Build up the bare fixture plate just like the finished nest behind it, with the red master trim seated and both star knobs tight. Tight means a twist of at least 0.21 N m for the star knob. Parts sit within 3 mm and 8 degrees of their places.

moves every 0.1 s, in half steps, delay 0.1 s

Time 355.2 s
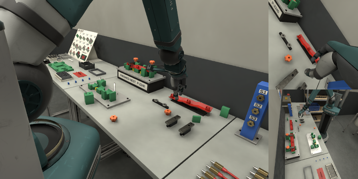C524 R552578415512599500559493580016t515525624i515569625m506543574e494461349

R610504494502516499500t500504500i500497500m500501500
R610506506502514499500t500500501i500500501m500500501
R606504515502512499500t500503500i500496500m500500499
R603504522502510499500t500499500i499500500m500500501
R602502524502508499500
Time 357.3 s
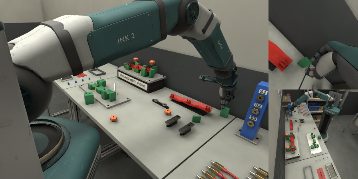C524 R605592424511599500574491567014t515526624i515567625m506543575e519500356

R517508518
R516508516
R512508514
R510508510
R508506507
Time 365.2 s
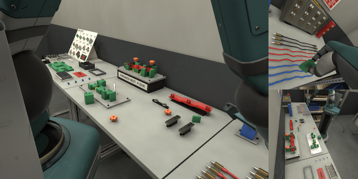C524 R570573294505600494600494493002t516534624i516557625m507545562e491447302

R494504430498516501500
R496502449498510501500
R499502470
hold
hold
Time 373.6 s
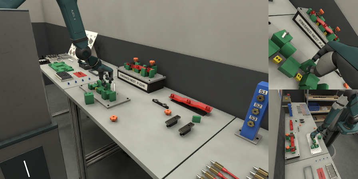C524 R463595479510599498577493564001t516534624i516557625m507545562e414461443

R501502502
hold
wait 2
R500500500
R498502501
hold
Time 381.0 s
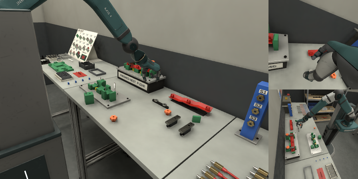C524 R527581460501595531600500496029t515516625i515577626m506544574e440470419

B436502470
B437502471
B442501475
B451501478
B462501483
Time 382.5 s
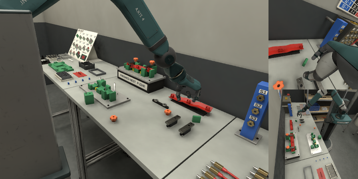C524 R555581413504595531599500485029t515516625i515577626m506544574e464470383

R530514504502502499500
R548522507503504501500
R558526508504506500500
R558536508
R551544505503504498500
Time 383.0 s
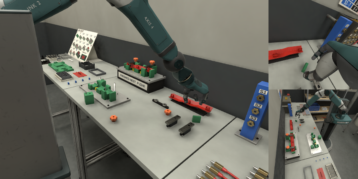C524 R567587415505594533598501482029t515516625i515577626m506544574e471480384

R534552503
R517550502
R503538501
R500524500
R500516500
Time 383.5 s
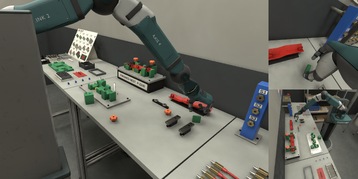C524 R571598416506594534598501481029t515516625i515577626m506544574e476490385

R502510499
hold
hold
hold
R498502501
R498508501
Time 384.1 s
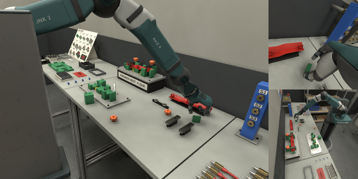C524 R571599416506594534598500481029t515516625i515577626m506544574e476491385

R498512501
R500512500
R500512500
R500512500
R500512500
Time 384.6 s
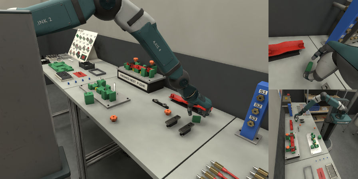C524 R571602416506594534598501481029t515516625i515577626m506544574e477493386

R500512500
R499512498
R499512498
R499510498
R500506500
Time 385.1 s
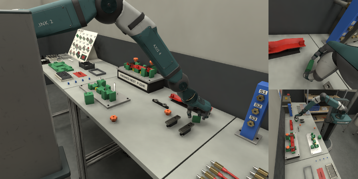C524 R571605416506594534598500481029t515516625i515577626m506544574e478495386

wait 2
Rt500502500i499498500
R500502500t500504500i500497500
R499504498t501508499i501492499m500500498
R499504498t500505500i500494500m500500501
Rt500504500i500495500m500500501
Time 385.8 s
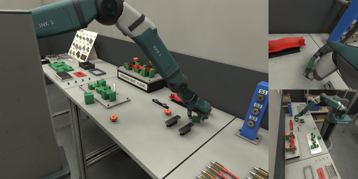C524 R571606416506594534598500481020t516522624i516571625m506544573e478496386

Rt499503500i499496500
Rt500504500i500494500
Rt500503499i500495499
Rt501510498i501490497m500500497
Rt501516496i502484495
Rt501517496m500500497
Rt501518496i502484496m500500497
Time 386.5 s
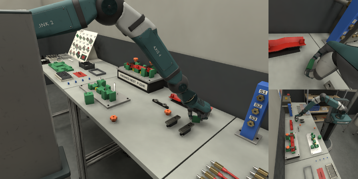C524 R571606416506594534598500481016t515524624i515567625m506544571e478496386

Rm500500497
Rt502517496m500500497
Rm500500497
hold
R502496499m500500497
R502488499
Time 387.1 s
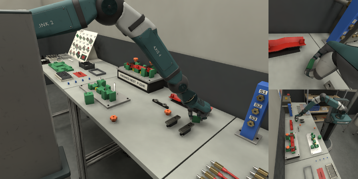C524 R571606416506594534598500481016t515525624i515568625m506544567e478496386

R500472500m500500497
R497458502
R497446502
R498444501m500501499
R500464500500500500500
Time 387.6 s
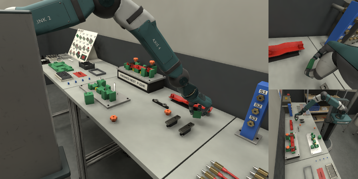C524 R571597416507594534598500481016t515524624i515568625m506544563e475488385

R500486500
hold
hold
R492494502495494503500
R485488506489486504500
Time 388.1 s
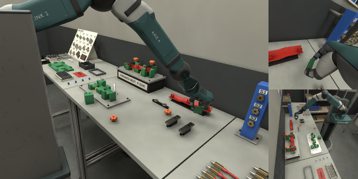C524 R571593416506594533598501482017t515524624i515568625m506545563e474487385

R479482512482478506500
R474480515477472509500t500517495
R472480516476470511500
R470482515476468511500
R470482515478468510500
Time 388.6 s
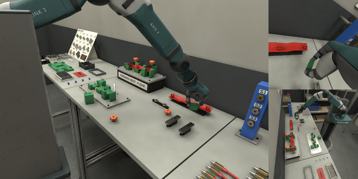C524 R564590418494598517600506502016t515525624i515568625m506545563e471482387

R470480515478466510500
R470480513478466510500
R469480511481466511500
R469482514481466511500
R469482518481466511500
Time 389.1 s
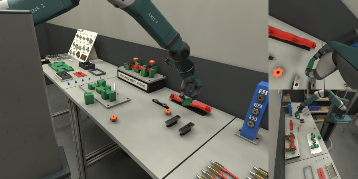C524 R556585420484599495594517530016t514525624i515568625m506545563e468479389

R469482518483466510500
R466482517484466512500
R465482516484464512500
R465482516484464512500
R465486516485464511500
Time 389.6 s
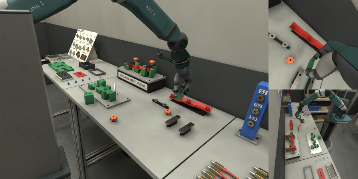C524 R547580424480594472576533555016t514525624i515568625m506545563e466476392

R465488516485464511500
R466490517487464510500
R468492516488464511500
R468494516488462511500
R468496516488462511500
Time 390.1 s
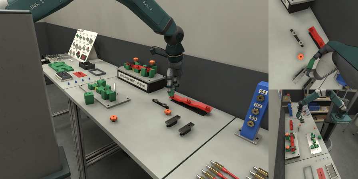C524 R539577427483589457555545571016t514525624i515568625m506545563e464475396

R464496518490464510500
R463496519491464512500
R462498517491462512500
R464500518491462512500
R462500517491462512500
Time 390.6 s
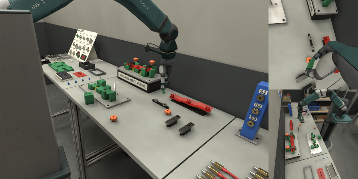C524 R530576431492583445524555580016t514525624i515568625m506545563e462475400

R462500517491462512500
R462500517493462511500
R463502517494464513500
R463502517494464513500
R464502514494462513500
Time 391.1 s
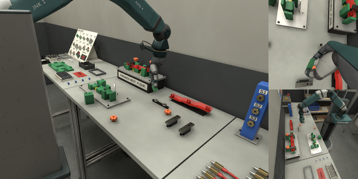C524 R521576435503579438491562578016t514525624i515568625m506545563e459475404

R462500515494462513500
R463498517495462515500
R462498517495462515500
R462500517496464514500
R462500517496464514500
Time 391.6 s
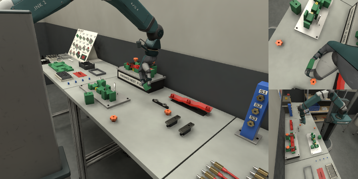C524 R512576439515577438458562566016t514525624i515568625m506545563e456475409

R465500516497464515500
R464502514497462515500
R464502514497462515500
R462500515497464515500
R462500515496464516500
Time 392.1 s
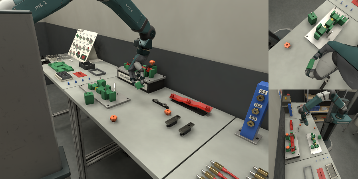C524 R503576443525578443431556546016t514525624i515568625m506545563e453476413

R464502514497464518500
R466502513498464517500
R464502514498464517500
R464500514499464519500
R465498516499464519500
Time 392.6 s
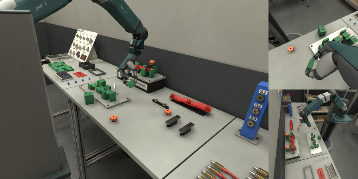C524 R493577447531581450413545520016t514525624i515568625m506545563e450477418

R465498516499466519500
R465500516499466519500
R467502515499466522500
R469502514499466522500t502516496i503483495
R469502514499466522500
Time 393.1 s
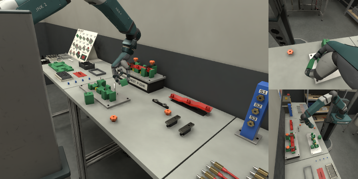C524 R484577452530586459405529490016t514525624i515568625m506545563e446479422

R467502515501466522500
R467502515501466522500
R468502516500468523500
R470500515500468523500
R471500514500472521500
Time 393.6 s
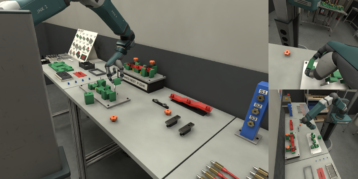C524 R476578456524592468408510462016t515525624i515568625m506545563e443481427

R473500513499476519500
R480500509499482514500
R486500508499488510500
R493500504500494504500
hold
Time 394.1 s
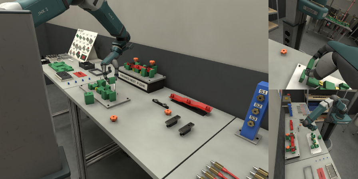C524 R470578459517594471416498446016t515525624i515568625m506545563e441483430

hold
hold
hold
R502498499
hold
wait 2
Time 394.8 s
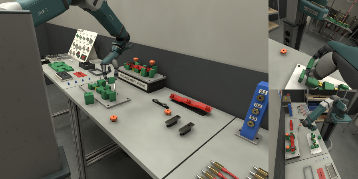C524 R470578459517594471416499446016t515525624i515568625m506545563e441483429

B503500501
B513500502
B527500503
R496502505 B541500500
B552499499
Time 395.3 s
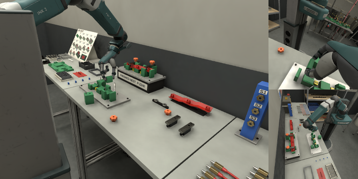C524 R464578466517594472417499444016t515525624i515568625m506545563e434483438

B559499501
B564499503
B564499506
B562499506
B555499506
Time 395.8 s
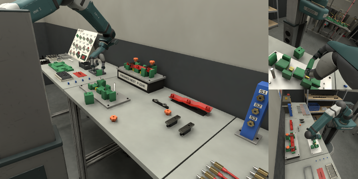C524 R443578497518594472419499442016t515525624i515568625m506545563e416483466

B545499505
B533499505
B518499503
hold
hold
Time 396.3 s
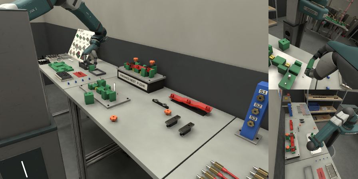C524 R434578510519594472419499441016t515525624i515568625m506545563e407483478

hold
hold
hold
hold
hold
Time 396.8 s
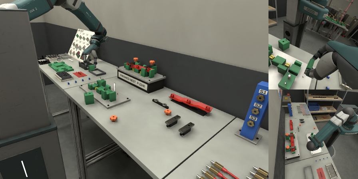C524 R434578509519594472419499441016t515525624i515568625m506545563e407483478

hold
R494510497 B500500500
R487522494
R483534494501500497500
R482542497501500497500
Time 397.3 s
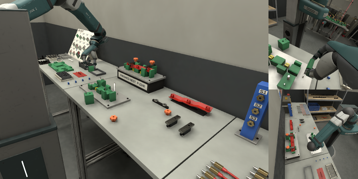C524 R432581509519594472419499441016t515525624i515568625m506545563e406484479

R486548496
R492550498
R499546498
R501538497
R502526499
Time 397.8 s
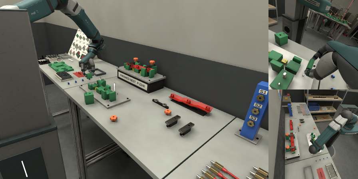C524 R430593508520594472420500441016t515525624i515568625m506545563e407490482

R500518500
R500514500
R501512497
R501510497
R502510499
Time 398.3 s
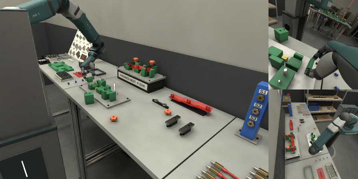C524 R430597508520594472420500441016t515525624i515568625m506545563e407492483

R502508499
R502506499
hold
hold
hold
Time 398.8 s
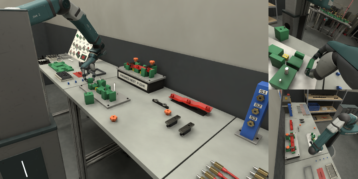C524 R430599508520594472419500441016t515525624i515568625m506545563e408493483

hold
hold
R498500501
hold
Rt503516496
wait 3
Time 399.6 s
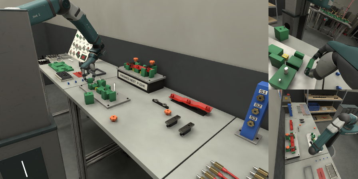C524 R430599508520594472419500441017t516525624i515568625m506545563e408493483

R502500499
R502502499502502499500
R502506499
R500508500
R501508502500500500500
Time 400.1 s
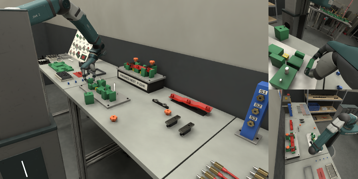C524 R431600507521594473419501441017t516525624i515568625m506545563e408493483

R501506502
R500504500
Rt500516496
hold
hold
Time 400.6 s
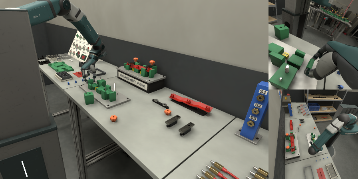C524 R431601508521594473419501441017t516525624i515568625m506545563e408494483

hold
R497500499
hold
R497502499
hold
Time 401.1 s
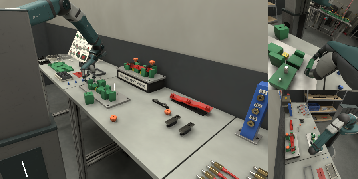C524 R430601508521594473419501441017t516525624i515568625m506545563e408494483

R500504500
hold
R500504500
hold
R497504499
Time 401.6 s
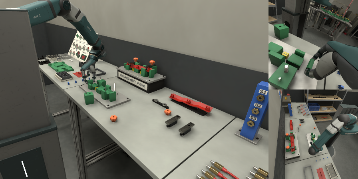C524 R430602508521594473419501441017t516525624i515568625m506545563e408495483

hold
R500502500
R500502500
hold
R500502500
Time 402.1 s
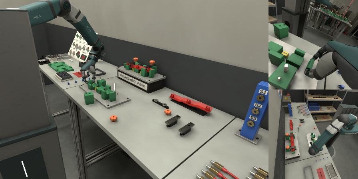C524 R430602508521594473419501441017t516524624i515568625m506545563e408495484

R500504500
hold
hold
hold
R502500499t500509498i501492498
